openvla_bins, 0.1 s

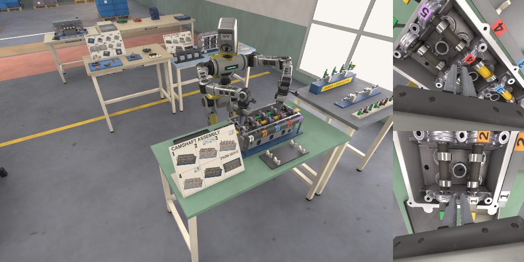R 289 -56 1427, 3 78 62, 68 44 -59, 9. L 577 -154 1537, 2 78 62, -50 55 -67, 9. Base. Camera 1042, -3 -78 -62

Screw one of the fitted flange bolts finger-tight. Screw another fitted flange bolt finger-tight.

128 128 127 129 163 156 0 129 128 128 129 163 156 0 128 128 128
